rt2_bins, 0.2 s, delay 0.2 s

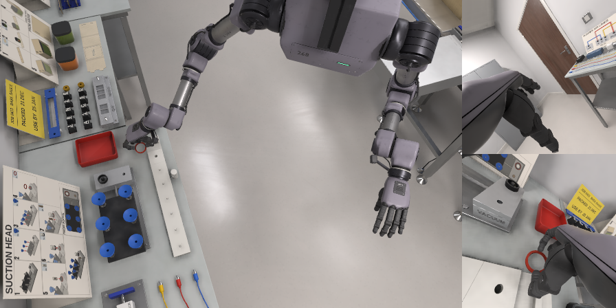R 313 -599 19, -3 4 -100, 36 -93 -5, 24, tips 15 20 109, 23 73 109, 5 44 67, -11 40 59, -27 38 54. L 399 301 221, 50 0 -87, -87 0 -50, 96, tips 15 12 123, 26 -105 124, 5 -106 125, -16 -106 122, -40 -102 103. Base. Camera 929 -8 1306, -48 -16 -87, -33 94 1

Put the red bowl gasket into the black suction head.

0 160 117 144 126 126 145 232 128 128 128 128 128 128 128 129 127 128 128 128 128 129 127 128 128 128 128 128 128 0 128 128 128 128 128 128 128 128 128 128 128 128 128 128 128 128 128 128
